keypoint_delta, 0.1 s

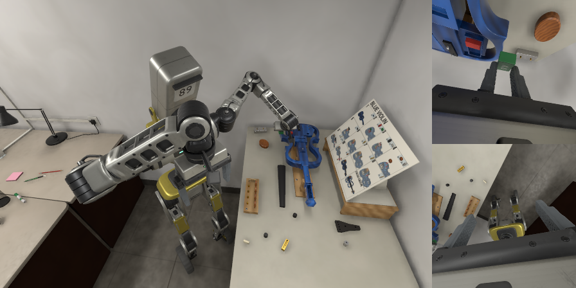R -62 436 329, 0 100 0, -83 0 -56, 110. L 314 790 994, 2 73 69, -100 -1 4, 25. Base. Camera 931, -6 66 75, 100 9 0

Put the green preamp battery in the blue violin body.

R500500500 L536486529540498502491497500
